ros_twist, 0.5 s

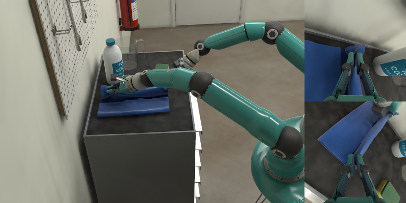R 653 152 1036, 38 59 -71, 89 -3 46, 6. L 820 338 1035, 84 25 -49, 51 -68 53, 5. Camera -274 1101 1945, 59 -54 -60, -71 -70 -6

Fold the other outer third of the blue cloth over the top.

right_twist: {linear: {x: -0.074, y: 0.071, z: -0.035}, angular: {x: -0.21, y: -0.50, z: 0.54}}
right_gripper: {position: 0.007}
left_twist: {linear: {x: -0.075, y: 0.078, z: -0.038}, angular: {x: -0.59, y: -0.22, z: 0.41}}
left_gripper: {position: 0.007}
